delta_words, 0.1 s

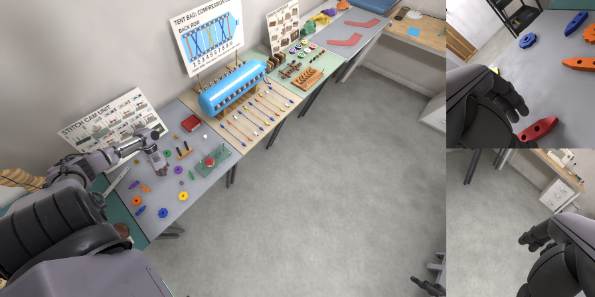R 509 588 -157, 0 100 0, 71 0 71, 96, tips 15 -12 123, 26 105 124, 5 106 125, -16 106 122, -40 102 103. L -341 866 325, 0 100 0, -50 0 87, 31, tips 15 -24 124, 23 -70 125, 5 -70 126, -11 -40 66, -27 -37 60. Base. Head 45 62. Camera 899, 0 88 47, 100 0 0

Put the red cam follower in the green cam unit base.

R right 0 L right 1 down 10 away 1 tipaway 0 open 1t500500500i500500500m500500500r500500499l500500499 B500500500 E501499
